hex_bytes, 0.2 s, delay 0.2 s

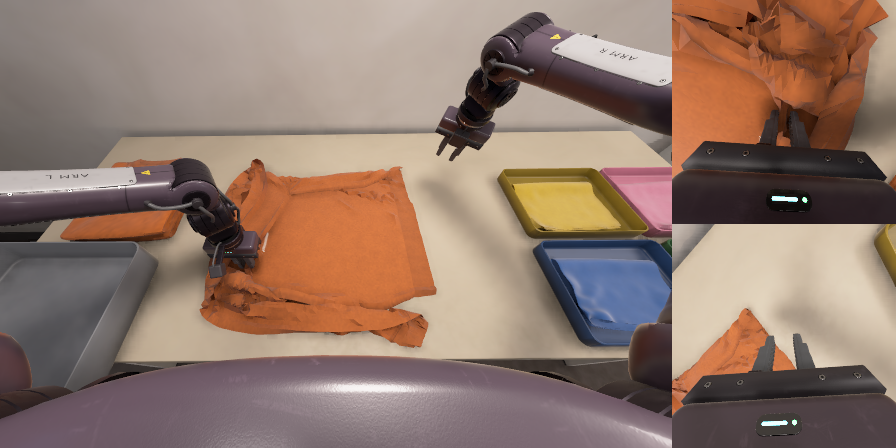R 296 429 530, 0 96 26, 87 13 -48, 26. L -241 574 275, 0 100 0, -100 0 0, 15. Base. Head 0 55. Camera 592, -1 82 57, 100 1 0

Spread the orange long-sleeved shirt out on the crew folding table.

800800800800800800C428058177FF8047E67FFEF6800800800800800
